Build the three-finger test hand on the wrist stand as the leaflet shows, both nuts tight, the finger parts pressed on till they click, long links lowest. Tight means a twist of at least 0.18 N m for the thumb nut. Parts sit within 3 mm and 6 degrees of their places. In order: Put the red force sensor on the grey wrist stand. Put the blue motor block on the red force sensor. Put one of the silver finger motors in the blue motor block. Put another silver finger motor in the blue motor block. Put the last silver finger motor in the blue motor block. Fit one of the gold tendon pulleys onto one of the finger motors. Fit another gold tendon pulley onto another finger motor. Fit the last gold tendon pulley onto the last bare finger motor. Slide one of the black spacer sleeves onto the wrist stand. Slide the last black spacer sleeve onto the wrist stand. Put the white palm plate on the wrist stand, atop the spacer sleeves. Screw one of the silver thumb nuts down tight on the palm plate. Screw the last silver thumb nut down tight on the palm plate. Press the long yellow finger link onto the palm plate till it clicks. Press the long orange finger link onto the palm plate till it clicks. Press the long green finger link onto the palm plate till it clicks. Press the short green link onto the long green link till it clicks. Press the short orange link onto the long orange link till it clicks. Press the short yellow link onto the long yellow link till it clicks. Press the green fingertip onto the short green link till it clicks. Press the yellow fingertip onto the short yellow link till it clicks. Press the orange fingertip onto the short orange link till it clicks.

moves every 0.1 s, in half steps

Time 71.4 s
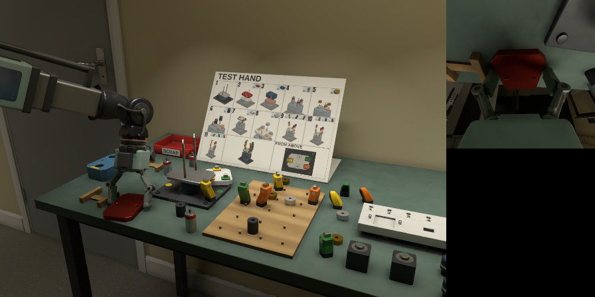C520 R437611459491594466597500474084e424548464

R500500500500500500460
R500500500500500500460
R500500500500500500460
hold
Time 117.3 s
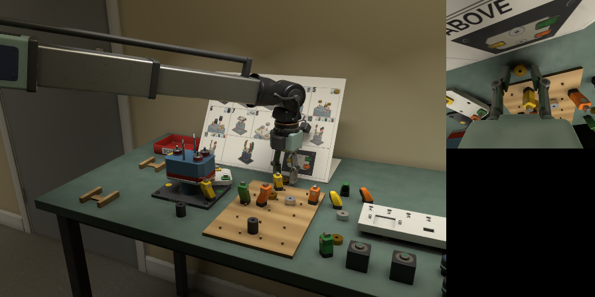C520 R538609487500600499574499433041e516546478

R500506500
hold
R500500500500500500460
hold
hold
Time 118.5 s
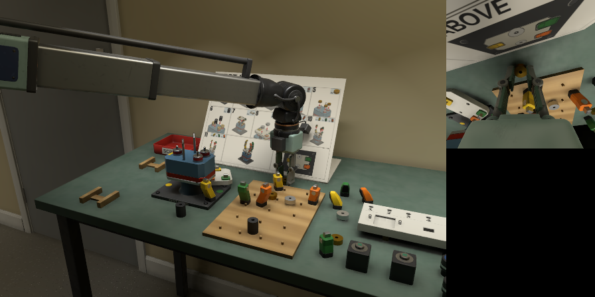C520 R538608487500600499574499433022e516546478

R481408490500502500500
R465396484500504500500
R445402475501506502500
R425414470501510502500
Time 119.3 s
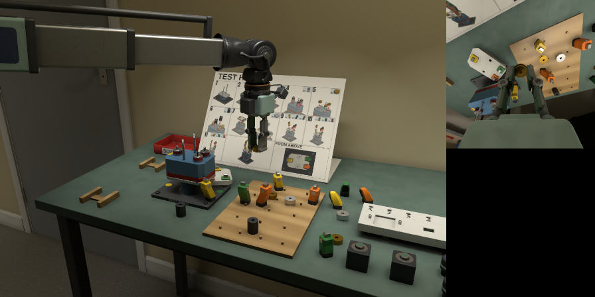C520 R516580479501600499567499426022e493521469

R377458457501516502500
R377458457501516502500
R379456458500516500500
R387458460500516500500
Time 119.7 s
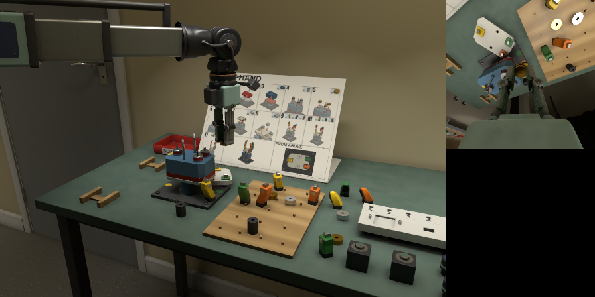C520 R495573472500600500560500420022e472514461

R412484469498512501500
R442510478499508503500
R468524489
R483520494
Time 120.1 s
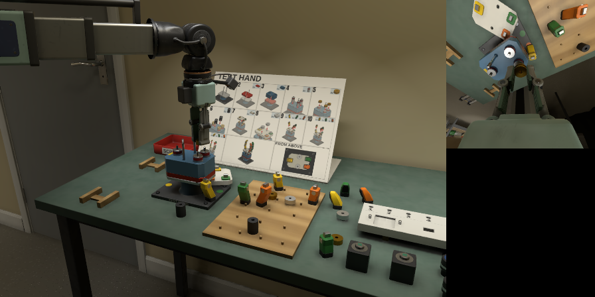C520 R482572467499600499555500416022e460514457

R490512496
hold
hold
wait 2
R499504503
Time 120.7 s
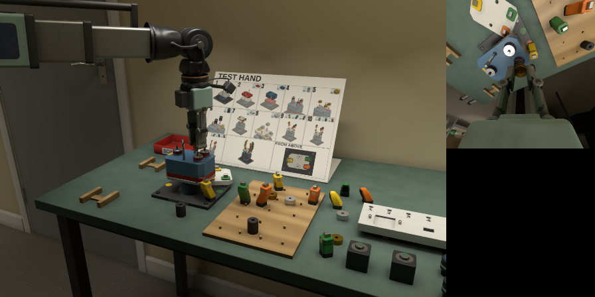C520 R481574467499600499555500416022e459515456

R497508503
R496512506
R495514504
R496514502
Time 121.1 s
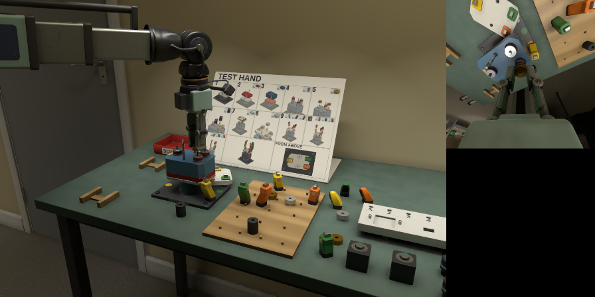C520 R481575468499600499555500416022e458516457

R498516501
R498516501
R498516501
R498514501
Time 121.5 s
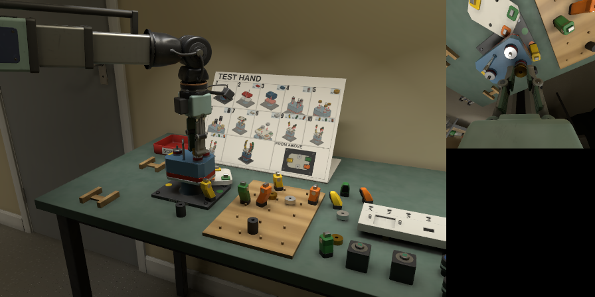C520 R480578468499600499555500416022e458519457

R498512501
hold
hold
R500504500
R500504500500500500515
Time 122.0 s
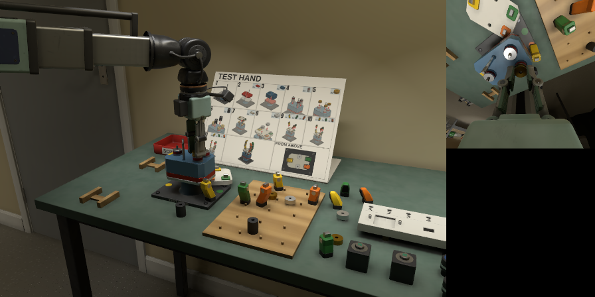C520 R480579468500600499555500416022e458520457

R500504500500500500511
hold
hold
hold
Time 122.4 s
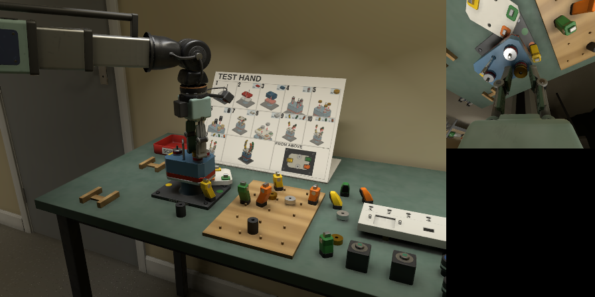C520 R480580468500600499555500416033e458520457

hold
R504466498
R510438494500502500507
R530434479500508500500
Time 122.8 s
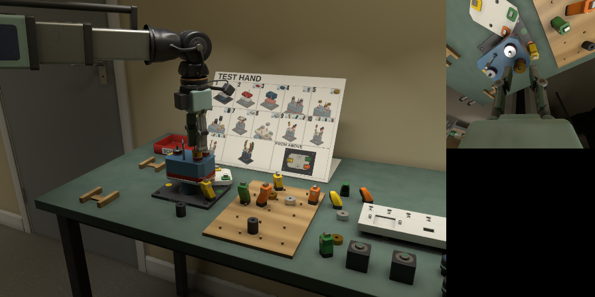C520 R481573467500600499554500416034e458516457

R556458462500512500500
R584492442501518502500
R603514430500520500500
R612526420500524500500
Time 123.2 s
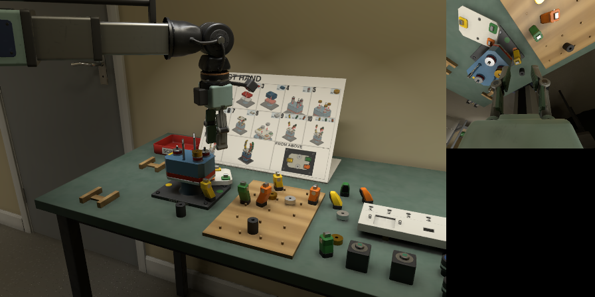C520 R495571457499600500545500411040e470513450

R614530419500524500500
R613532417500524500500
R612534415500522500500
R614536419499522498500
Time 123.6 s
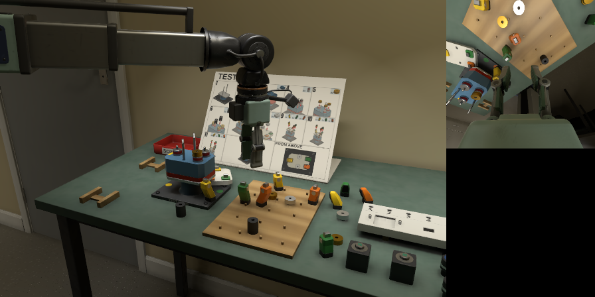C520 R515577443499600500533501405040e488518438

R616536425499524498500
R618536424499524498500
R617534420500524500500
R613534417500524500500
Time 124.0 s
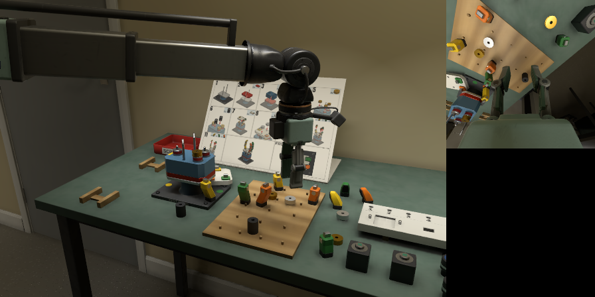C520 R535583430499600501519501402040e508523427

R608534421500522500500
R596542433499520498500
R579552444499516498500
R550562464499510498500
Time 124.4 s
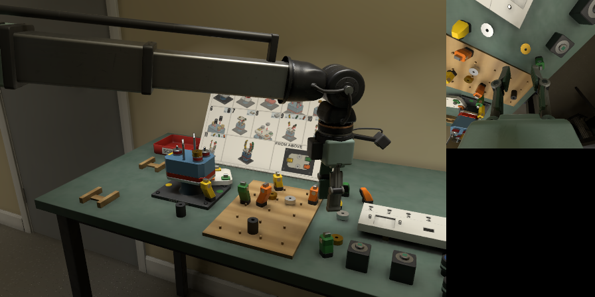C520 R551591418499600501507501400040e525529417

R528564478
R513554490500502500500
R506540493
R505524496
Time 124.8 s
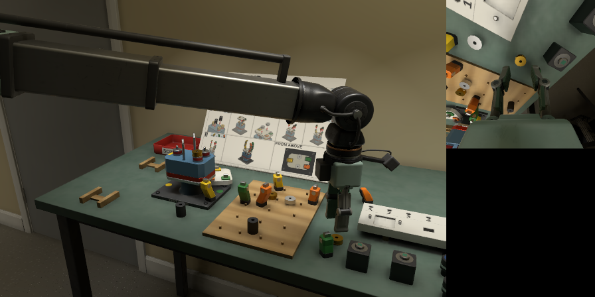C520 R553600416499600501506501400040e529538414

hold
hold
hold
R503514501497502499500
R506526504
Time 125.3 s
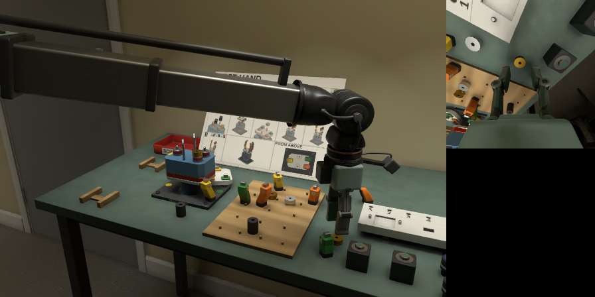C520 R553601416500600500506500400040e529540414

R506540504
R504544505
R501538502
R501526502
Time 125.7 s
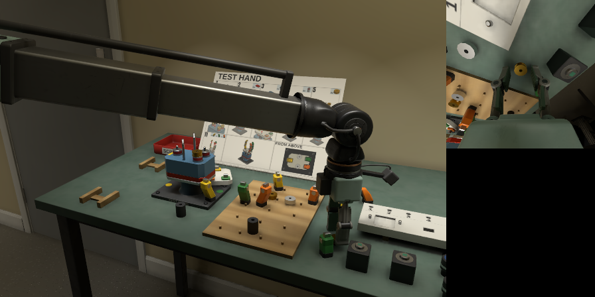C520 R554608416500600499505500400040e530546415

hold
R500506500
hold
R500502500500500500460
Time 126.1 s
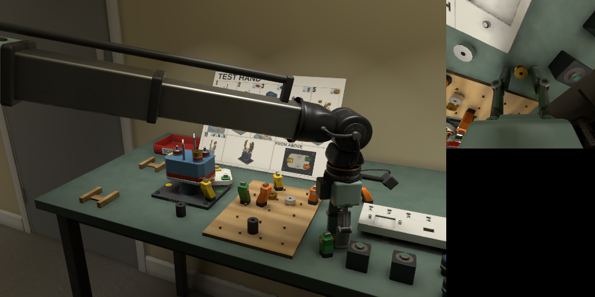C520 R554609417500600500505500400040e530547415

R500500500
hold
hold
hold
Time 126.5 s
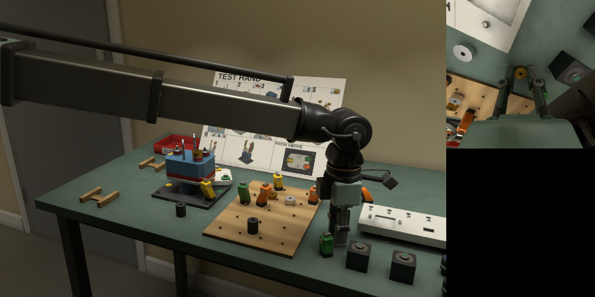C520 R554609417500600500505500400023e530547415

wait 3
R500468500
R499436503
R489406511500498500500
R474398521500494500500
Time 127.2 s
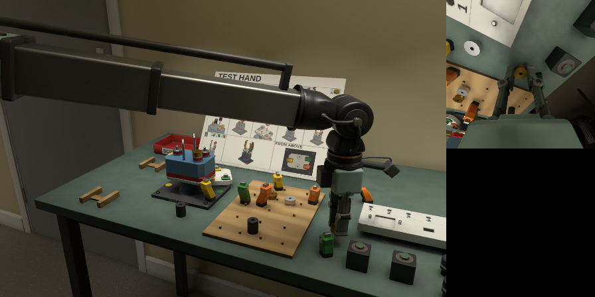C520 R554601417500600500505500400023e529540415

R449406540500490500500
R427418554500488500500
R406436566500486500500
R391452572500484500500
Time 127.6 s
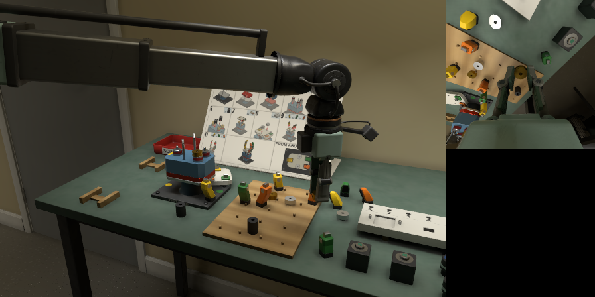C520 R543586425500600499512499401023e518526422

R385462573500482500500
R381466574500480500500
R382466576501480502500
R384466582501480502500
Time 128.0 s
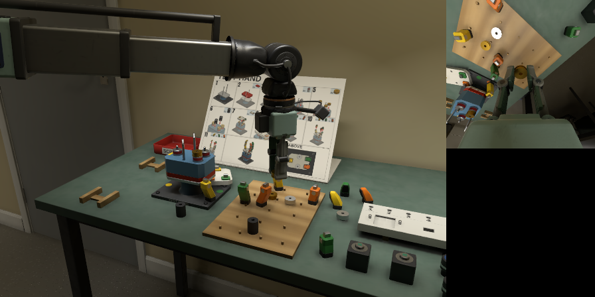C520 R523580438501600499523499403023e498521433

R386466585501480502500
R386464587500480500500
R386464587500482500500
R386462585501482502500
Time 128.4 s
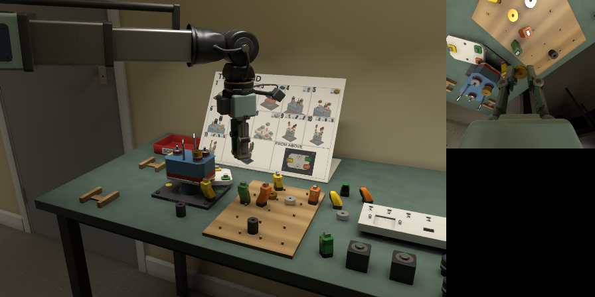C520 R504574453501600499534499406023e479515446

R384464586501482502500
R382464587501480502500
R378466588500480500500
R379470586501480502500
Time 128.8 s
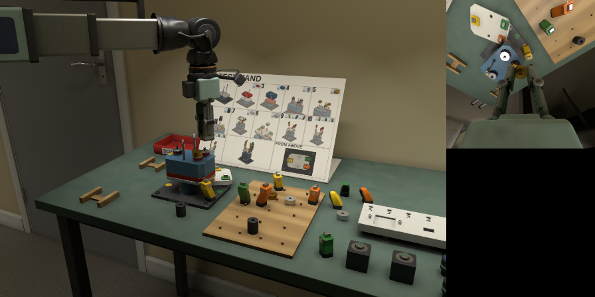C520 R484567468500600499544499410023e460510458

R392486574501482502500
R415506556503482501500
R450534531
R479554511
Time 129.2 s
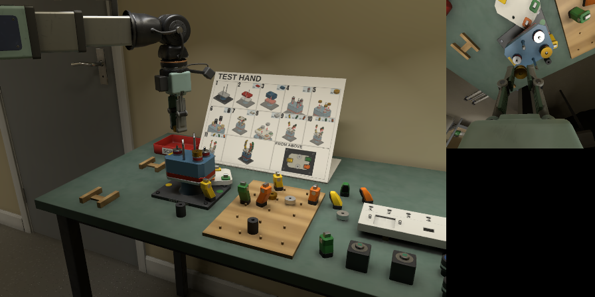C520 R468567479500600499553499415023e446510466

R494552502
R501538502
hold
hold
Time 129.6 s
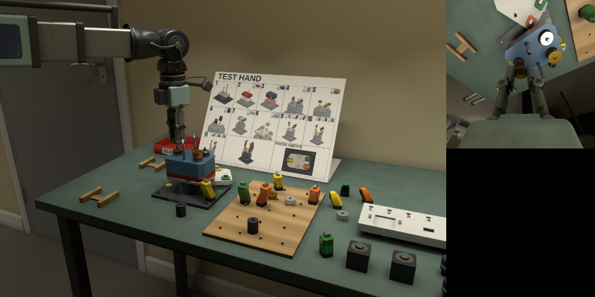C520 R467575479500600500554500416023e446516466

hold
hold
R498502501
R497508503
R496512506
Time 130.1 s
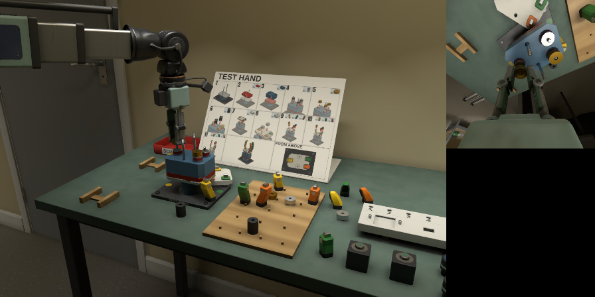C520 R467576479500600500554500416023e445516466

R496514506
R498512505
R499512503
R501514502
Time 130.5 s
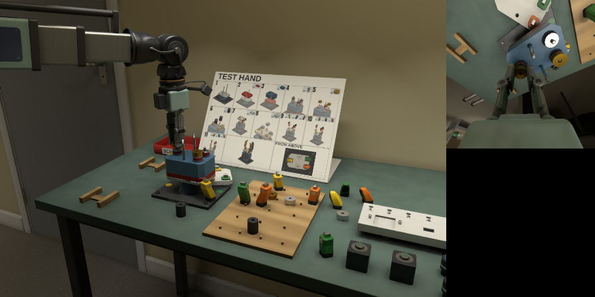C520 R466578480500600500554500416023e445518467

R500514500
R498512501
R498508501
hold
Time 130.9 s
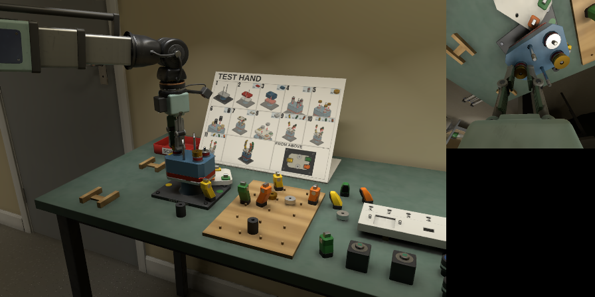C520 R467579480500600500554499416023e445520467

hold
R498502501
R499500498500500500514
R499500498500500500510
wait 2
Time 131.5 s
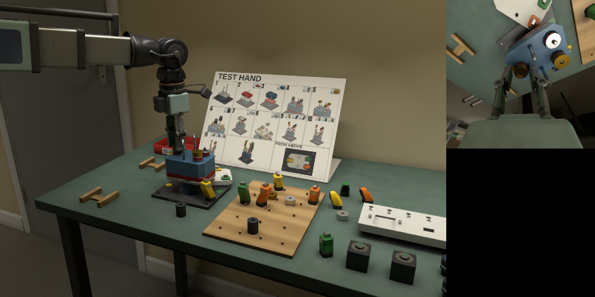C520 R466579480501600500554499416034e445520467

hold
hold
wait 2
R501458502500496500500
R503418501500492500507
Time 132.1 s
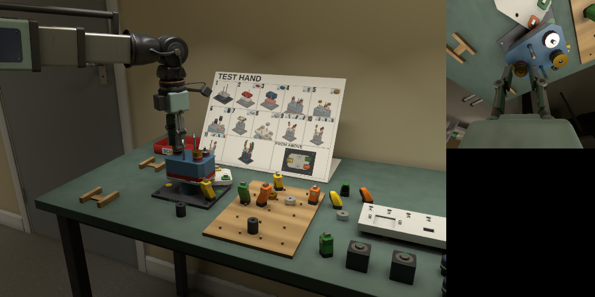C520 R467576480501600500555499416034e445519467

R513400499500478500500
R527414493499462503500
R563454485499448503500
R598492475501442502500
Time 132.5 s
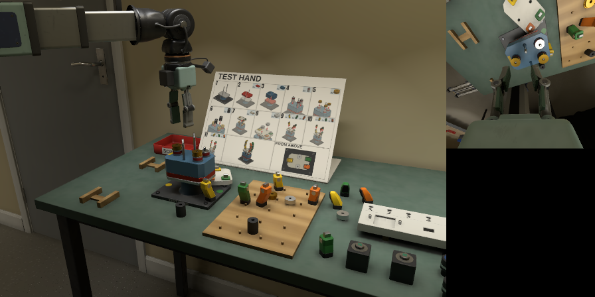C520 R473563479500600499572500431041e449506466

R625522467500438500500
R638536463500438500500
R642542462500440500500
R643544459500442500500
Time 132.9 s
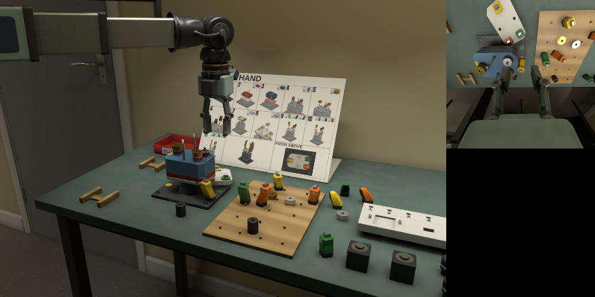C520 R496569473499600500592501461041e471510463

R636548458499444498500
R628550459499446498500
R609558464499452498500
R592566471500460500500
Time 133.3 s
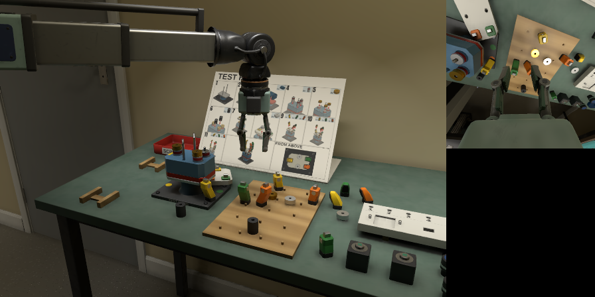C520 R517578466500600500600500491041e492518458

R571576478500470500500
R553584483500478500500
R532584489499486498500
R516580496499492498500
